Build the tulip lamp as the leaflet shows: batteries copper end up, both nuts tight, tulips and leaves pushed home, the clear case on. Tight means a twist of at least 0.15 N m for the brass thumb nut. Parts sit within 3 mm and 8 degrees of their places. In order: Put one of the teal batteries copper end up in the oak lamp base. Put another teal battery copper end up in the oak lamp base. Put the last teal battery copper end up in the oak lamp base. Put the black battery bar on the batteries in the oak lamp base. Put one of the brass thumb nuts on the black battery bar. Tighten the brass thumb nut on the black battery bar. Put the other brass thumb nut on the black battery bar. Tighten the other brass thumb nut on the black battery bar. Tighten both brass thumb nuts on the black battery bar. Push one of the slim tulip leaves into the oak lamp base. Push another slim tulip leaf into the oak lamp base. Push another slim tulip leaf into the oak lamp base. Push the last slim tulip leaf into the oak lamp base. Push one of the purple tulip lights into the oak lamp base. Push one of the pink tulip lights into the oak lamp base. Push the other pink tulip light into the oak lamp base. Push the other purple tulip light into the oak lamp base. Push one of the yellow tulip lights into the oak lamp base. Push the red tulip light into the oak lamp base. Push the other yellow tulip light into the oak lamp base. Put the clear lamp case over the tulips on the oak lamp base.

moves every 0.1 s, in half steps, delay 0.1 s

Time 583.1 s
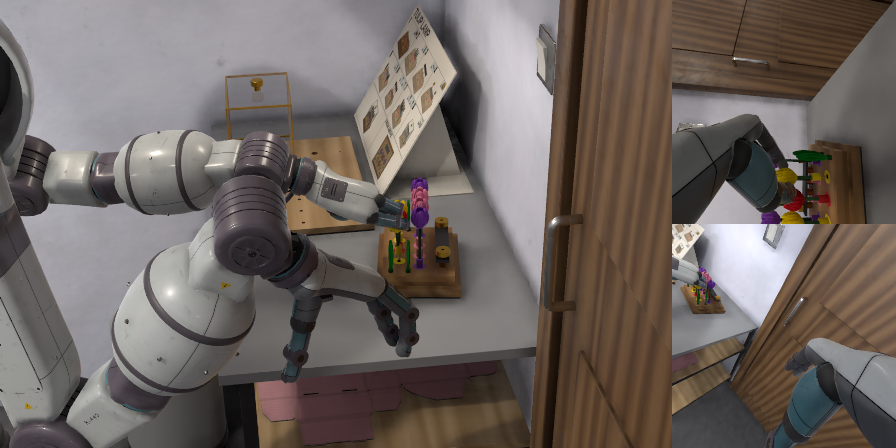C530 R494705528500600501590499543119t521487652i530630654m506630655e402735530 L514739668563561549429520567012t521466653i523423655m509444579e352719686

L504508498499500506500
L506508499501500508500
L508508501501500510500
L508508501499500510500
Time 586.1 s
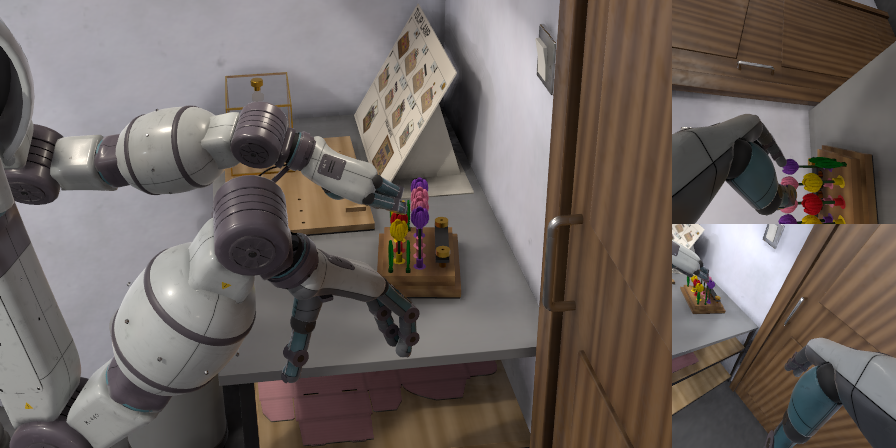C530 R494705528500600501590499543119t521487652i530630654m506630655e402735530 L511728665558566549427514567018t521469653i522415655m509446591e357716690

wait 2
L500500500t500505501i500493502m500500506
Lt499518502i500480502m499497523
Lt500532501i507465501m497465553
Lt500536498i507465497m498441555
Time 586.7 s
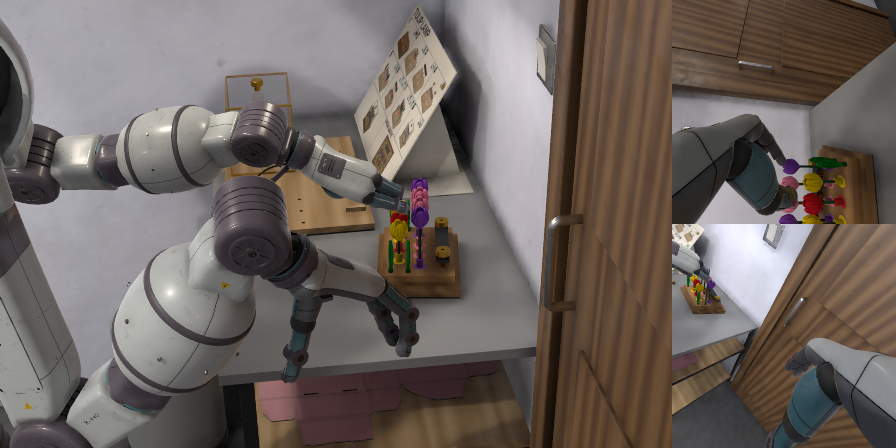C530 R494705528500600501590499543119t521487652i530630654m506630655e402735530 L511728665558566549427514567034t521479655i522402657m508446607e357716690

Lt501527497i509477497m501436536
Lt500517497i506489497m503454511
Lm503475500
hold
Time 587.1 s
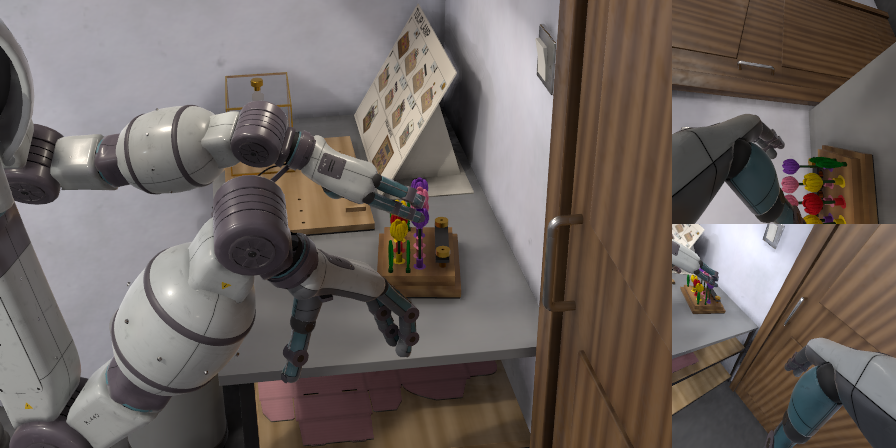C530 R494705528500600501590499543119t521487652i530630654m506630655e402735530 L511728665558566549427514567117t521513652i532373655m508378655e357716690

Li501497499
L500498502t500498500i501500500m500503500
L495492510t500495501i501504500m500507500
L490484519498500502500t500492501i500508500m500510500
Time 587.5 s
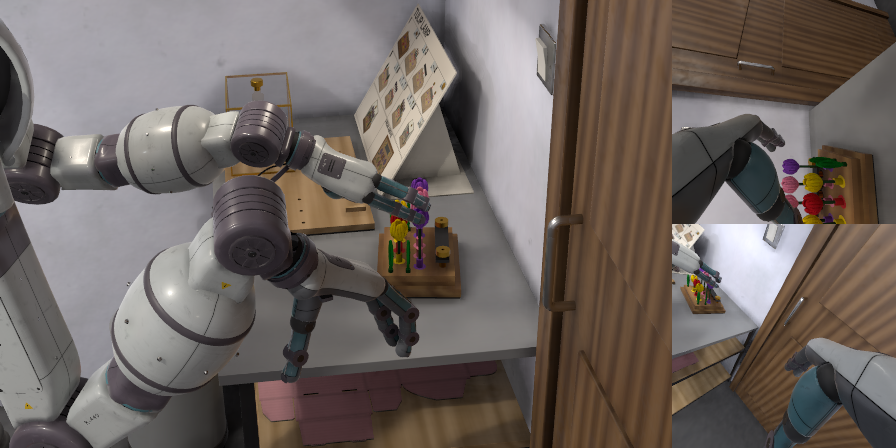C530 R494705528500600501590499543119t521487652i530630654m506630655e402735530 L511727665558566549427514567119t521513652i534373655m509372654e357715691

L483476537496500504500t500490501i500509499m500511500
L477470552495498506500t500489500m500511500
L469468572493498507500t500489500i500505499m500511500
L460468587489498511500t500489500i500507500m500511500
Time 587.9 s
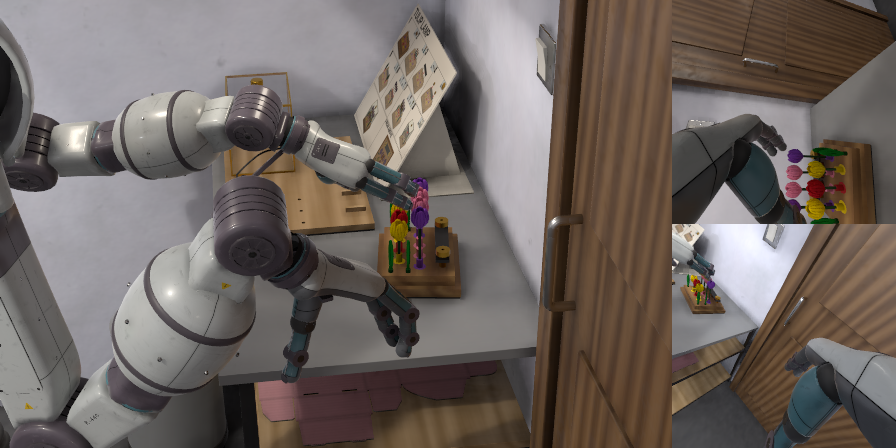C530 R494705528500600501590499543119t521487652i530630654m506630655e402735530 L507722673555568547426514566095t521500653i534384654m509385654e353709700

L453468602487498513500t500489500i500510500m500511500
L450468610487498515500t500489500i500511500m500511500e457430576
L450470614484498517500t500489500i500511500m500511500e456428570
L449472616484496519500t500489500i500511500m500512500
